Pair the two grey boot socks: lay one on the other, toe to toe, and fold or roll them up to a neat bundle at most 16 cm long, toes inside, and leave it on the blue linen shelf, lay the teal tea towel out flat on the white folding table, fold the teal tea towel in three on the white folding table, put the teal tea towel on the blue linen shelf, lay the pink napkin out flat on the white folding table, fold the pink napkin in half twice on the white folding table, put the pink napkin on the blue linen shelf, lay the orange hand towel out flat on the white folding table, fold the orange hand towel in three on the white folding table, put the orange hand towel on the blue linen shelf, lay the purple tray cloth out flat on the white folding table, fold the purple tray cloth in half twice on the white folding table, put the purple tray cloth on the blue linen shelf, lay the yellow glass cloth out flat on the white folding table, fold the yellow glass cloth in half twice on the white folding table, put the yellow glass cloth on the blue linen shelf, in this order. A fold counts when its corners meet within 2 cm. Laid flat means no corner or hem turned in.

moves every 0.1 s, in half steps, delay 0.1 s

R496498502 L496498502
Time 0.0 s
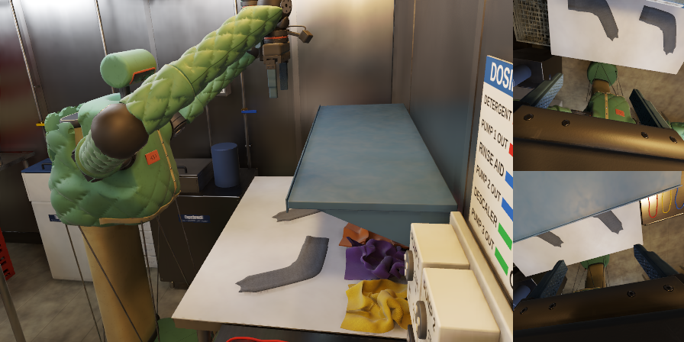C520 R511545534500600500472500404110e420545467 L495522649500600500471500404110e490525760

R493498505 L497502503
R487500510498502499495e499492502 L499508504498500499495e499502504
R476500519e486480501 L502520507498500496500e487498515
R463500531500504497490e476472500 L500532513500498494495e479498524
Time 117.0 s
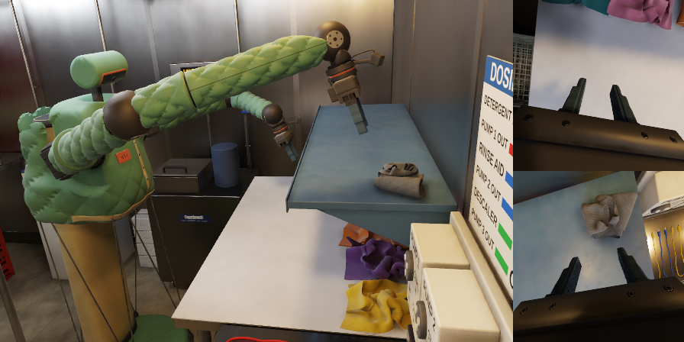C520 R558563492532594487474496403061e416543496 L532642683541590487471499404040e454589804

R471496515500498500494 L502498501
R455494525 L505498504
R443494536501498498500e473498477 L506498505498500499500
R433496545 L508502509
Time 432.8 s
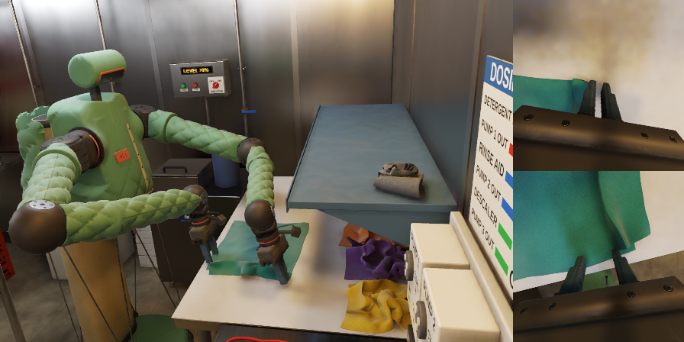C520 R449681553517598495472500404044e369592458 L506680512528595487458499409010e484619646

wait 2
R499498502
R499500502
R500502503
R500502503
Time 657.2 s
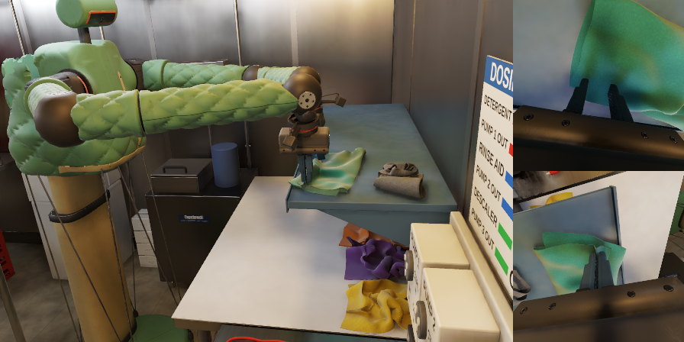C520 R522591486504598517402500522002e392536467 L540593538520598495475500403033e493550663

hold
L497504503
L497504503499500502500
L497504503499500502496
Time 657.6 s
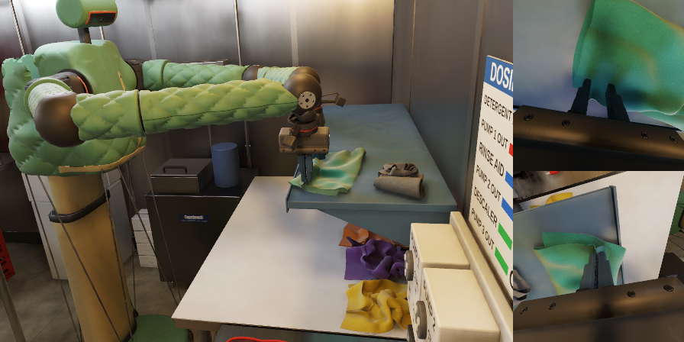C520 R522590486504598517402500522002e392536467 L540593538521598495475500403026e493550663

hold
L497502503
hold
L497504503500500500493
hold
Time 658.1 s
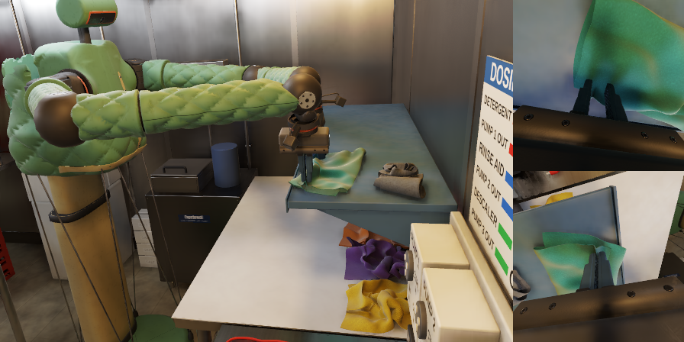C520 R522591486504598517402500522002e392536467 L540593538520598495475500403016e493551663

hold
hold
L497502503499500502494
hold
L499504502
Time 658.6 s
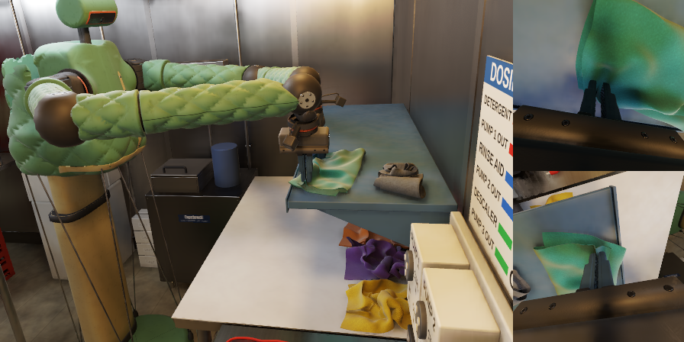C520 R522590486504598517402500522002e392535467 L540593538520598495475500403009e493551663

hold
L497504503498500499497
hold
L497504503500500500504
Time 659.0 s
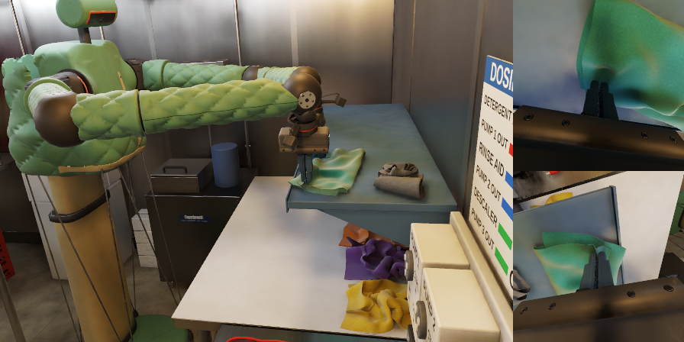C520 R522590486504598517402500522002e392535467 L540593538520598494475500403004e493551663

hold
L497504503500500500495
hold
hold
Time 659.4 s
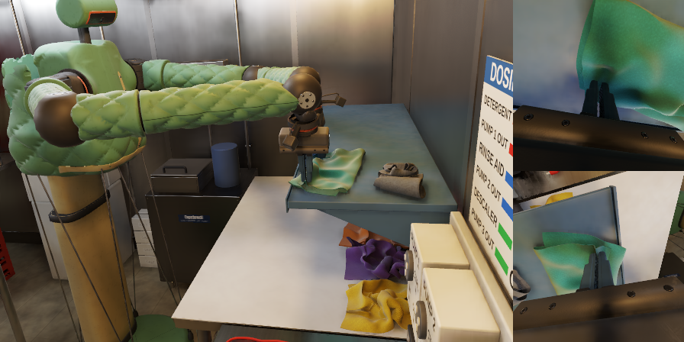C520 R522591486504598517402500522002e392536467 L540593537520598495475500403005e493551663

hold
L497502503
hold
L499504504
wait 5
R500490503 L499496504
R502484504 L500486503498502499500
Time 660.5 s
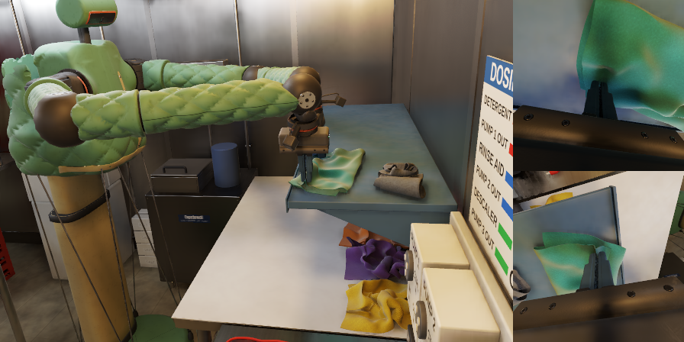C520 R522590486504598517402500522002e392535467 L540593537520598494475500403002e493551663

R503474503 L502476504500502497500
R503466503 L502464504500502497500
R505462504 L503460503498500496500
R506462502 L505460504500500494500
